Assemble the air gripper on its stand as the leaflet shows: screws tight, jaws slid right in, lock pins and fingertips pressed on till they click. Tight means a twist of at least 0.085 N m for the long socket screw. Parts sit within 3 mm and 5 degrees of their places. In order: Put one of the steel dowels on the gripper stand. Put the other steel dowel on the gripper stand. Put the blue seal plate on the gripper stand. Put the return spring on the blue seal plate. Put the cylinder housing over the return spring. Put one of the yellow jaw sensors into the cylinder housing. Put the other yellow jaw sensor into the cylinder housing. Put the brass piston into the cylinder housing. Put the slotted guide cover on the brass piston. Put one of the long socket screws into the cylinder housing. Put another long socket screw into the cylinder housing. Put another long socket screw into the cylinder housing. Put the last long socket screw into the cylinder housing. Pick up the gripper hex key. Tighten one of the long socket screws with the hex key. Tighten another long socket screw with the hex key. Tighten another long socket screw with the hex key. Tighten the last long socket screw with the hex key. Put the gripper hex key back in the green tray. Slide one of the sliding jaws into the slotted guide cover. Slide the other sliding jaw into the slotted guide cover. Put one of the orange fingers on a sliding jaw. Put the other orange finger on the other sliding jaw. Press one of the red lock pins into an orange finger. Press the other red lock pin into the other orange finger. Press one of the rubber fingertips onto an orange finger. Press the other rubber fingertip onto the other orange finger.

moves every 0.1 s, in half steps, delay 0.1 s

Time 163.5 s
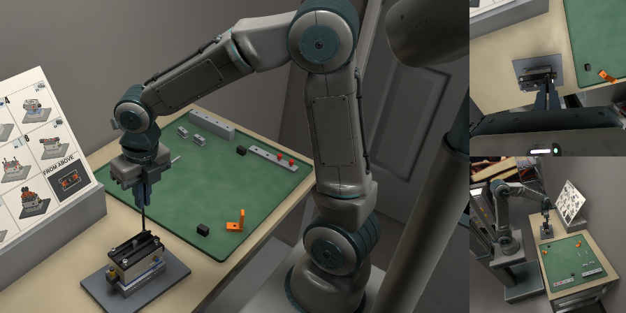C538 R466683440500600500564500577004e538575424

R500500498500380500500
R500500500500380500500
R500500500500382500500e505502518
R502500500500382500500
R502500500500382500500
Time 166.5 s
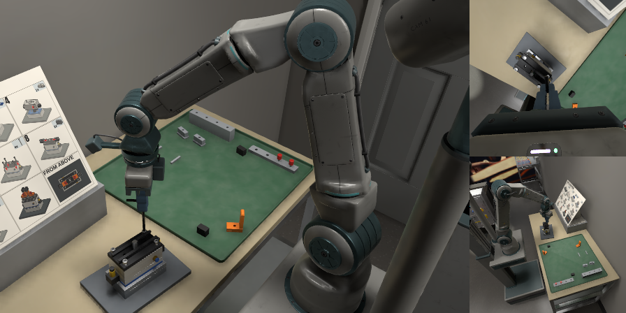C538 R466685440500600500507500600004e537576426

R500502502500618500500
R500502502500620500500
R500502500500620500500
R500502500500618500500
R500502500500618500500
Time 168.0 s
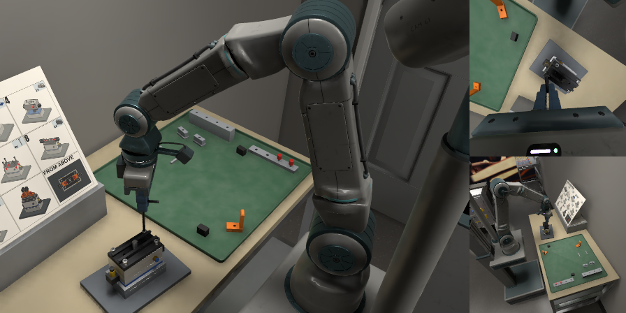C538 R467685440500600500497500400004e535576419

R500494500500406500500
R500498498500386500500
R500498500500382500500
R500498500498382500500
R500500500498382500500
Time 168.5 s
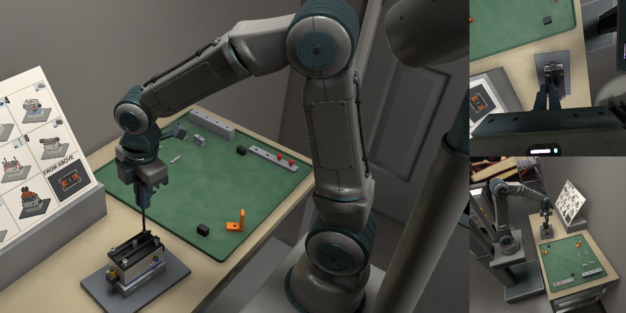C538 R467684440500600500577500436004e537575420

R500502500500382500500
R500500500500382500500
R500500500500382500500
R500500502500380500500
R500500500500380500500
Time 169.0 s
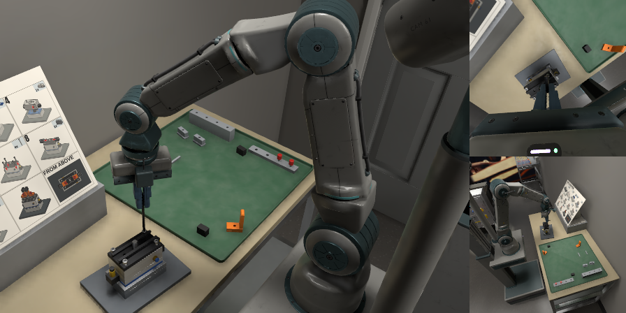C538 R466684440500600500591500541004e537575423

R500500500500382500500
R500500500500382500500
R500500500500382500500
R500498498500382500500
R500498498500380500500e505502516
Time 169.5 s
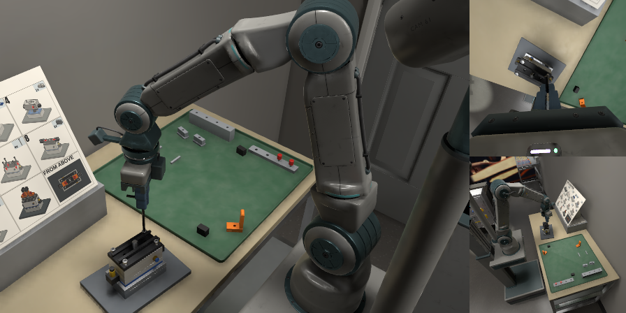C538 R466684440500600500502500600004e538575425

R500500500500380500500
R502500502500382500500
R500500500500382500500
R500500500500382500500
R500500502500382500500
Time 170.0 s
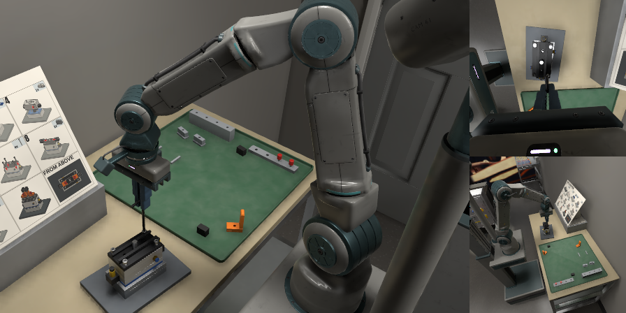C538 R466684440500600500411500545004e539576429

R502500500500382502500
R502500500500382502500
R502500500500388500500
R500500502500430500500
R500500500500476500500
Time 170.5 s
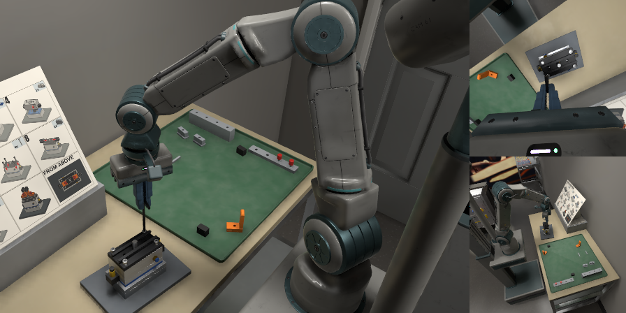C538 R467684440500600500417500445004e540576433

hold
R500500500
R498500502500502500500
R500504500500512500500
R500508498500526500500
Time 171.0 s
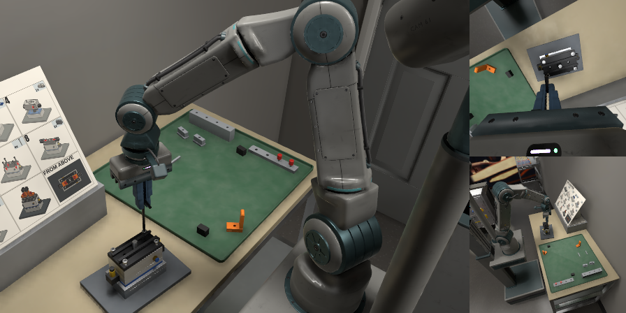C538 R467684440500600500418500443004e540577433

R500508498500552500500
R500508500500578500500
R498506500500600500500
R498502500500614500500
R500502500500618500500
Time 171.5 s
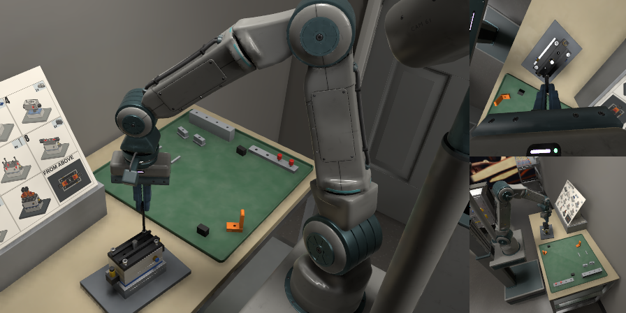C538 R467686440500600500400500507004e538577431

R500502500500618500500
R500502500500618500500
R498502502500618500500
R500502502500618500500
R500502502500620500500
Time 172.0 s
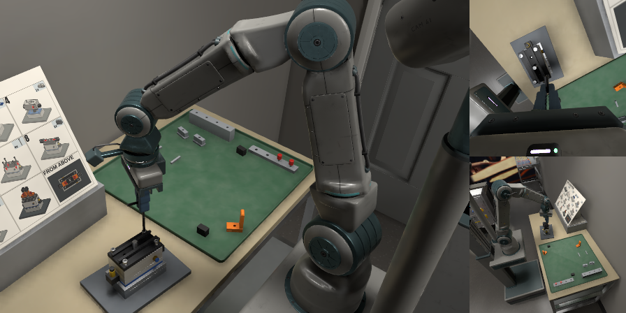C538 R466686440500600500463500593004e537576427

R500502502500620500500
R500502502500618500500
R500502502500618500500
R498502502502618500500
R500502502502618500500
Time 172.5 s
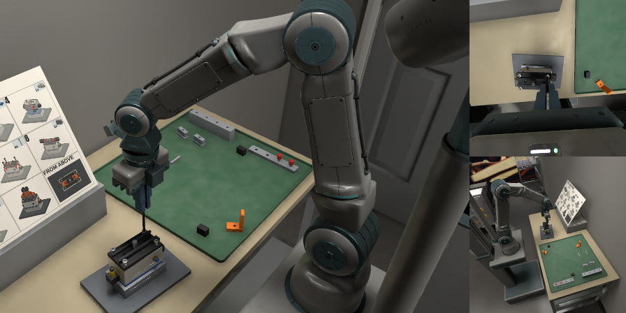C538 R466686440500600500567500574004e536576424

R500502502500620500500
R500502502500620500500
R500502502500618500500
R500502502502618500500
R500502500502618500500
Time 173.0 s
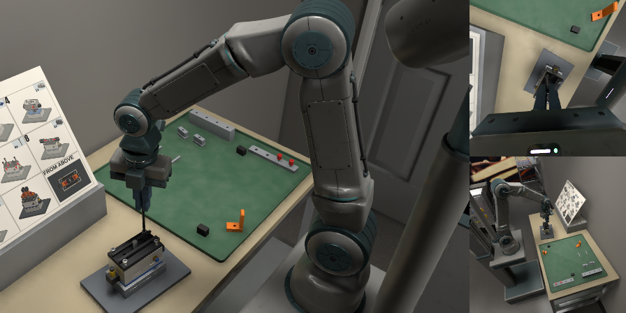C538 R466686440500600499596500471004e535576421

R500502502502618500500
R500502502500620500500
R500502500500620500500
R500502500502610500500
R500496500502568500500
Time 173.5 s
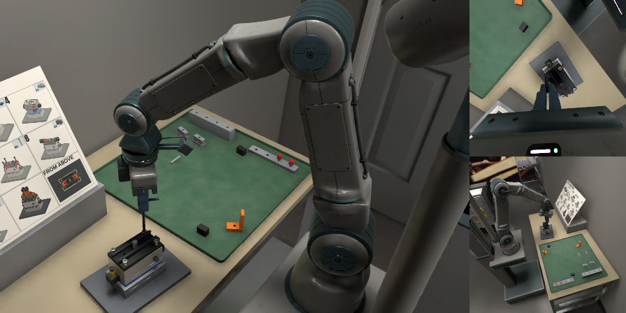C538 R467686440500600500516499401004e535576419

R500492500500516500500
R500488500500454502500
R500492500500406502500
R500498500500386500500
R500500500500382500500
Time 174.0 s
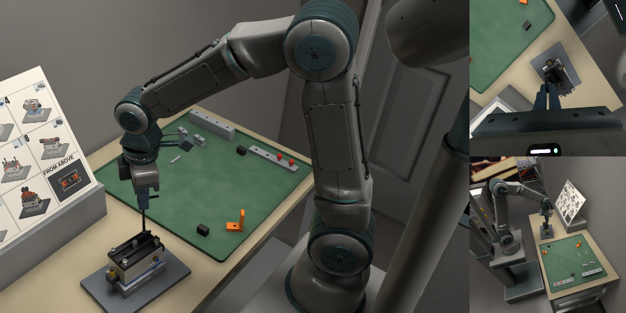C538 R467684440500600500542500409004e536575419

R500500500500382500500
R500500500500382500500e503500516
R498500500500382500500
R500500502500382500500
R500500500500382500500
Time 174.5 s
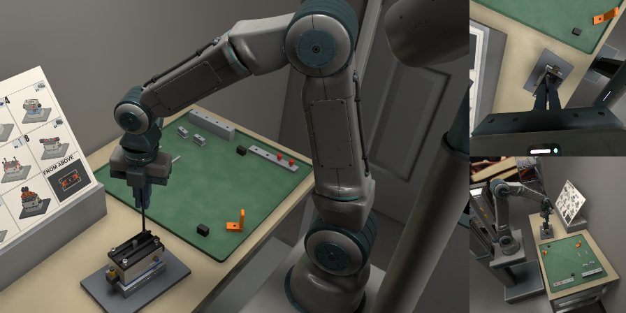C538 R466684440500600500600500498004e537575422

R500500500500382500500
R500500500500380500500
R500500498500380500500
R500500498500382500500
R500500500500382500500
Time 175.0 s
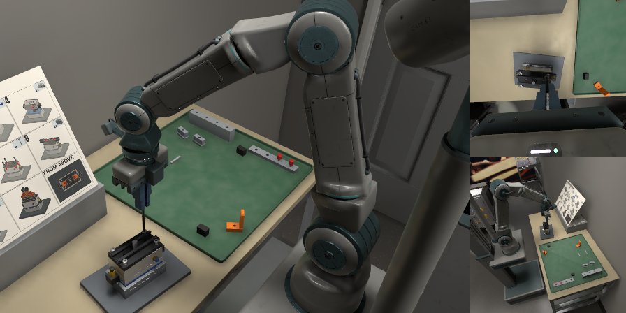C538 R466684440500600500545500589004e537575424

R500500500500382500500
R502498500500382500500
R502498500502380500500
R500500500502380500500
R500500500500382500500
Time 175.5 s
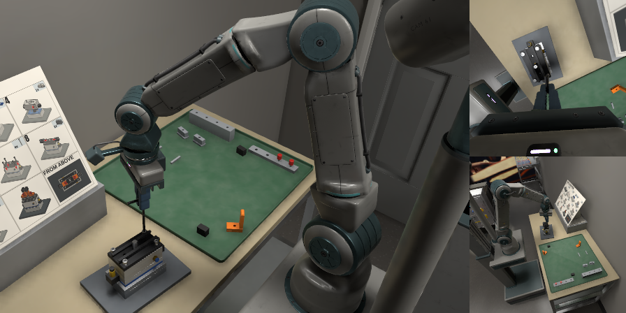C538 R466684440500600500439500579004e538576426

R500500500500382500500
R500498500500382500500
R500500500500382500500
R500500502500380500500
R502500502500388500500
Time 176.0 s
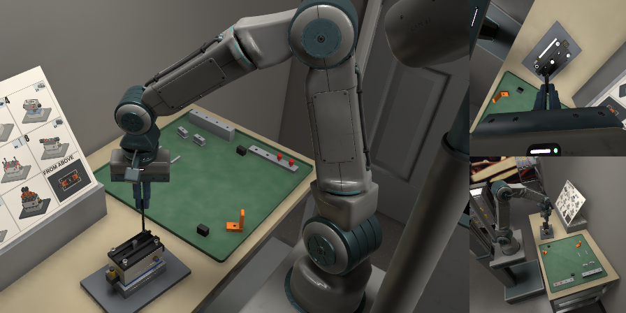C538 R466684440500600500402500480004e539576429

R502500500500432500500
R500500500500476500500
R500500500
hold
R500500500500502500500
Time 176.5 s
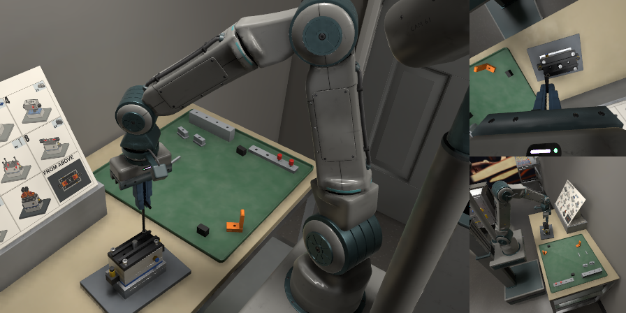C538 R467684440500600500419500441004e539576431

R500502500500512500500
R500506500500526500500
R500510500500552500500
R500510500500580500500
R500508500500600500500
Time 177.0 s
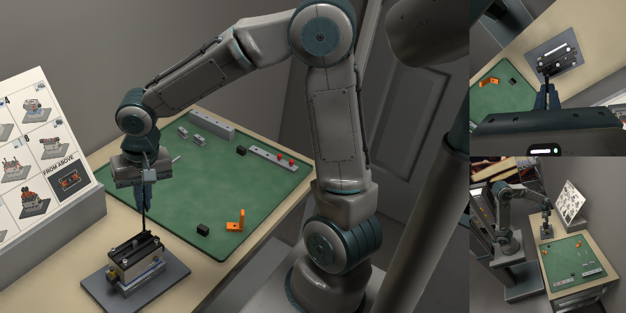C538 R467685440500600500405500467004e538576431

R500504500500612500500
R500502500502618500500
R500502502500620500500
R500502502500618500500
R500502500500618500500
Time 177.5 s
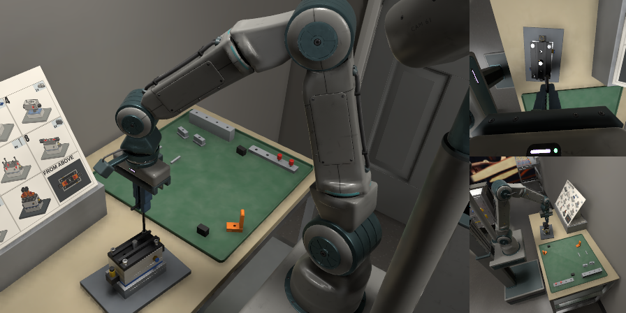C538 R467686440500600500426500567004e537576427

R500502500500620498500
R500502500500620500500
R500502502500618500500
R500504502500618500500
R500502502500618498500
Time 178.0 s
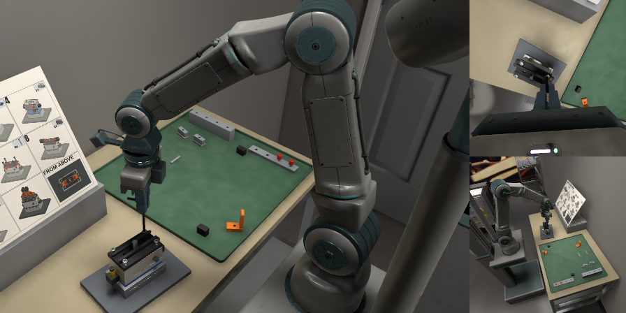C538 R466686440500600500529500596004e537576424

R500502500500618500500
R500502500500620500500
R500504502500620500500
R500504502500618500500
R500504502500618500500
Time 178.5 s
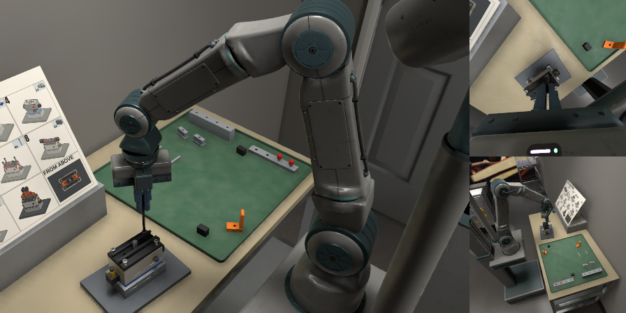C538 R466686440500600500599500516004e535576422

R500502502500618500500
R500502502502618500500
R500504502502620500500
R500504502500620500500
R500504502500618500500
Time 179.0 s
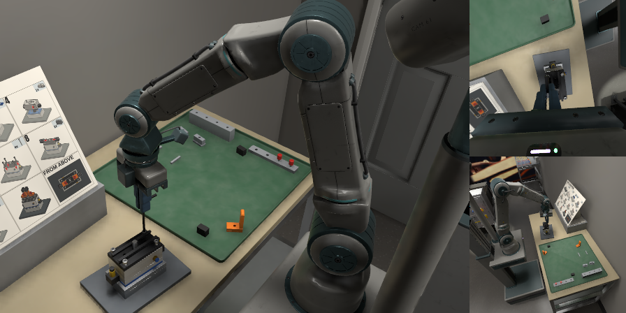C538 R467686440500600500557500418004e535576419

R500502500502610500500
R500498500502570500500
R500492500500516500500
R500490502500454500500
R500490500500406500500
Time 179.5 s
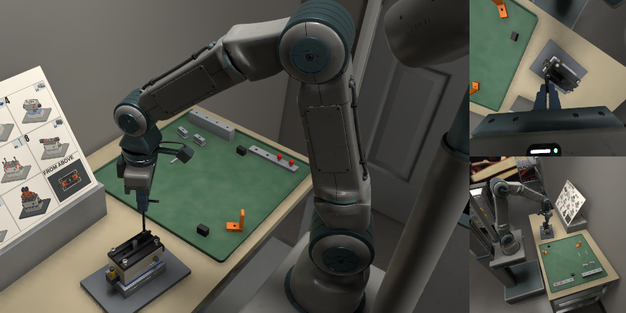C538 R467685440500600500504500400004e535576417

R500496500500386500500
R498500500500382500500
R500500500500382500500
R500498500500382500500
R500498502498382500500
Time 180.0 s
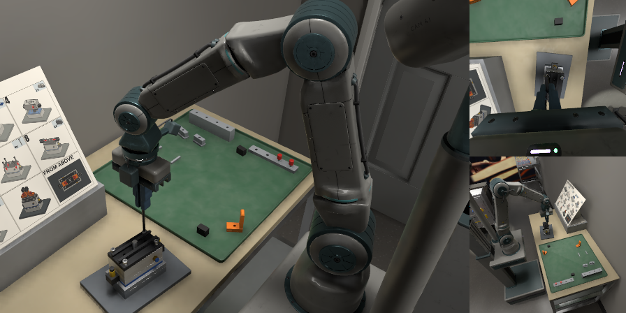C538 R467684440500600500589500455004e536575419

R498500502500382500500
R498500500500382500500e503500514
R500500498500380500500
R500500500500382500500
R500500498500382500500
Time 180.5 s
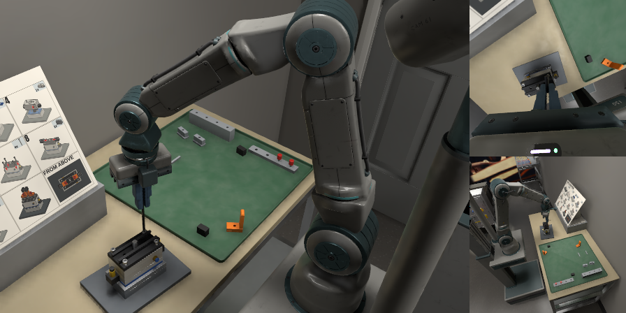C538 R466684440500600500579500561004e537575422

R500500498500382500500
R502500500500382500500
R502500502500380500500
R500500500500380500500
R500500500500382500500
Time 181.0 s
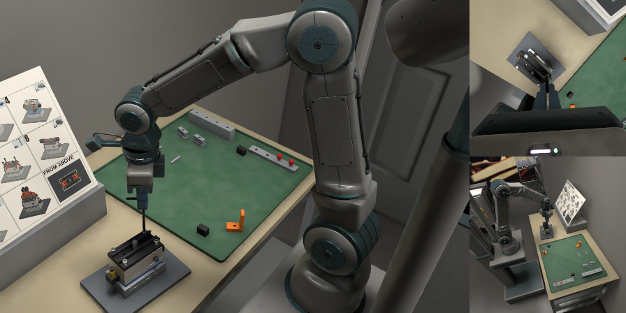C538 R466684440500600500479500598004e537575424

R500500500500382500500
R502500500500382500500
R502500500502380500500
R502500500500380500500
R500500498500382500500
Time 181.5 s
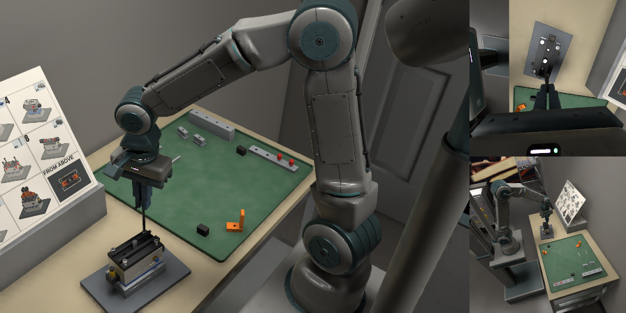C538 R467684440500600500403500524004e538576427

R500500500500382500500
R500500500500390500500
R500500502500432500500
R500500500500476500500
hold
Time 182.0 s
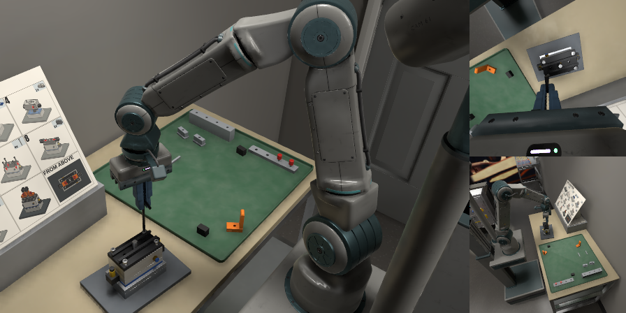C538 R467684440500600500419500442004e539576430

hold
R500502500500512500500
R502506500500526500500
R502508500500552502500
R500508500500580502500
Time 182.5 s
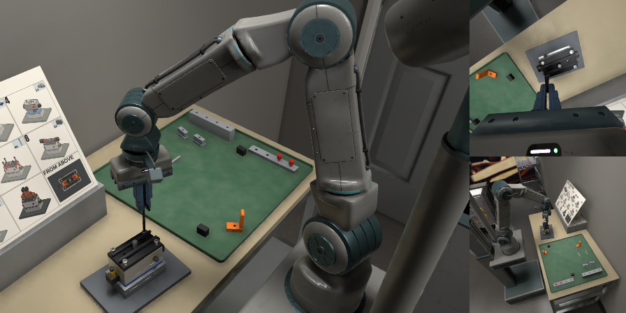C538 R467685440500600500411500453004e538576430

R500506500500600500500
R498506500500612498500
R500506500500618500500
R500506502500618500500
R500502502500618500500
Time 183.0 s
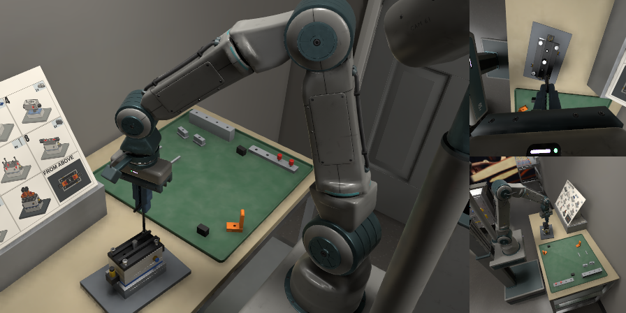C538 R467686440500600500413500549004e537576427

R500502502500618500500
R500502502500618500500
R500502502500618500500
R500502502500618498500
R500502502500618498500
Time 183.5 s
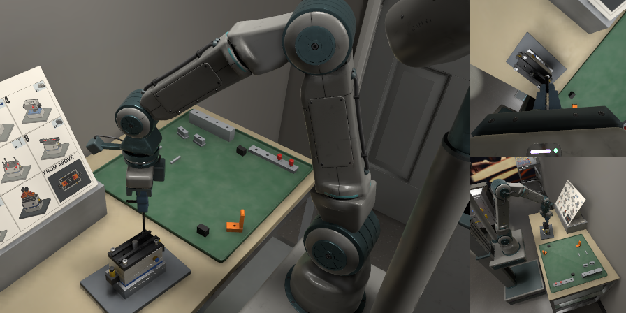C538 R466686440500600500506500600004e536576424

R500502502500618500500
R502502502500614500500
R500502502502592500500
R500502502502568500500
R500502502500558500500
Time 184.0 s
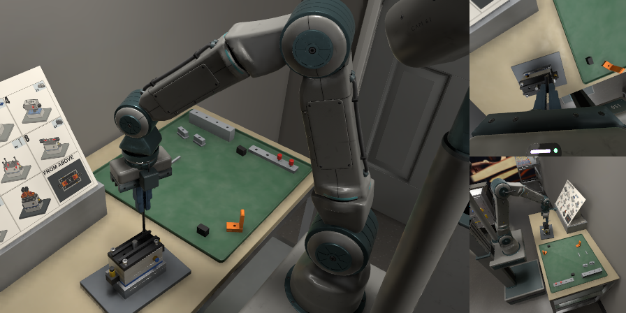C538 R466686440500600500586500551004e535576422

R500502502500556500500
R500502502500556500500
R500502500502554500500
R500502500502554500500
R500502502500552500500
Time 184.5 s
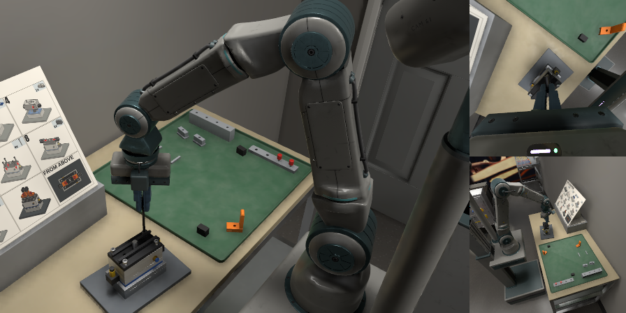C538 R466686440500600500600500501004e535576420

R500502502500540500500
R500502502500526500500
R500500500500488500500
hold
hold
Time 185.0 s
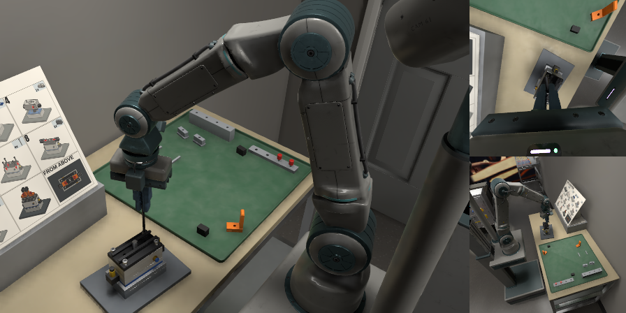C538 R466686440500600500599500484004e535576420

hold
hold
R500502500500528500500
R500502500500552500500
R500504500500540500500
hold
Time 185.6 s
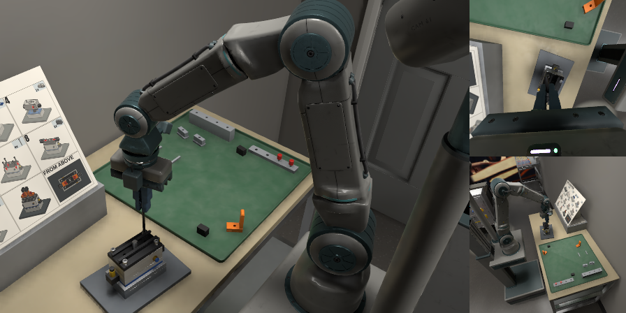C538 R467686440500600500593500463004e535576420

hold
hold
R500500500500496502500
R500498500500492502500
R500492500
R500488500500498500500
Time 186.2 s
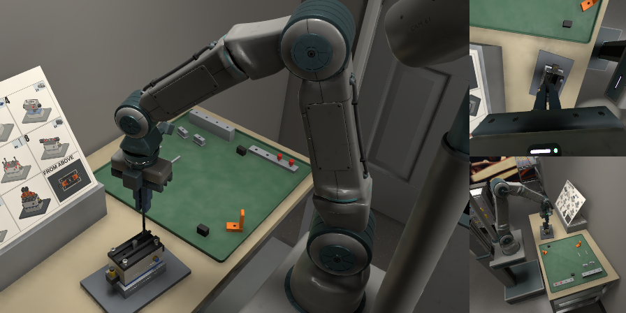C538 R467686440500600500593500463004e535575419

R500484500500494500500
R500484500500482500500
R500486502500446500500
R498486500500410500500
R500488498500396500500
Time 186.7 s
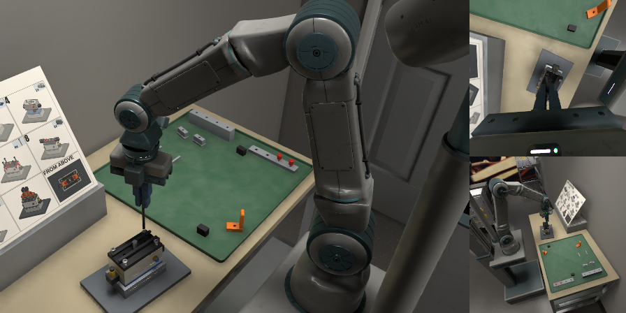C538 R466683440500600500599500483004e537575419

R498492494500394498500
R497496490500392498500
R495498486500392500500
R495498480500392500500
R494498474500392500500
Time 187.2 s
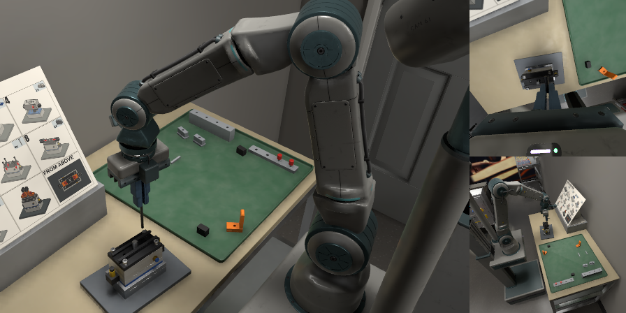C538 R466681438500600500567500574004e538575420

R492498469500392500500
R490498469500390500500
R490500467500390500500
R491500463500392500500
R491500463500392500500
